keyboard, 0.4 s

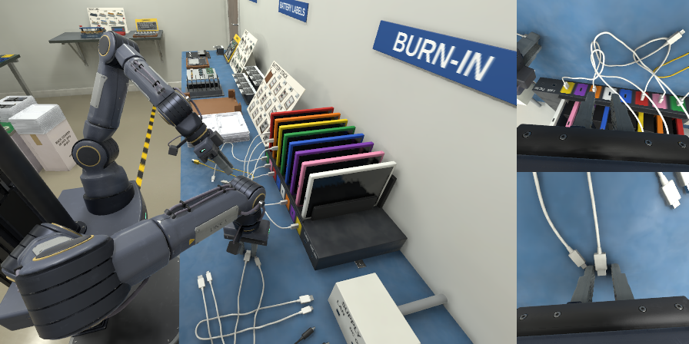R -21 594 370, 1 100 0, -98 1 19, 24. L -85 457 568, 58 81 -10, -7 17 98, 22. Base. Camera 607, 1 64 77, 100 -1 0

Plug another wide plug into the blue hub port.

R> s1 x2
